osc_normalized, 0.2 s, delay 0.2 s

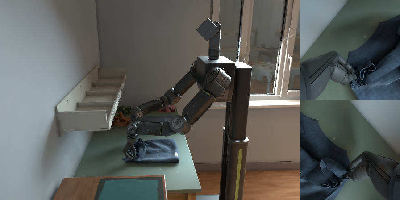R 545 -112 37, -40 -1 -92, 92 2 -40, 0, tips 12 33 105, 19 42 105, 4 41 106, -11 38 102, -23 40 92. L 548 112 34, -40 4 -92, -91 8 40, 0, tips 13 -28 104, 18 -39 105, 3 -38 105, -10 -39 102, -23 -40 92. Base. Camera 433 1552 867, 0 -95 -31, -100 1 -2

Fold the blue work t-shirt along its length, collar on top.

[0.010, 0.006, -0.006, -0.001, -0.008, 0.000, 1.00, 0.000, 0.000, 0.000, 0.000, 0.000, 0.000, 0.000, 0.000, 0.000, 0.000, 0.000, 0.000, 0.000, 0.000, 0.000, 0.010, 0.000, -0.006, 0.004, -0.005, 0.000, 0.99, 0.000, 0.000, 0.000, 0.000, 0.000, 0.000, 0.000, 0.000, 0.000, 0.000, 0.000, 0.000, 0.000, 0.000, 0.000, 0.000, 0.000, 0.000]
